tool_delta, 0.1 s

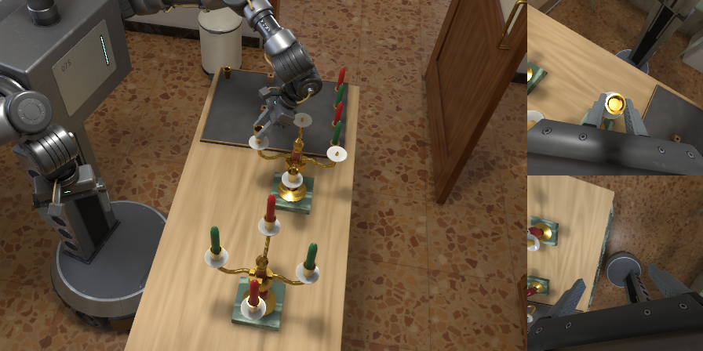R -363 960 630, 0 100 0, -94 0 -34, 110. L 29 1095 1005, -54 83 -10, -17 1 99, 31. Base. Camera 2200, 3 79 61, 100 -4 0

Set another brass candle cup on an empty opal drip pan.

R500500500500500500500 L494499509500500500488 B500500500
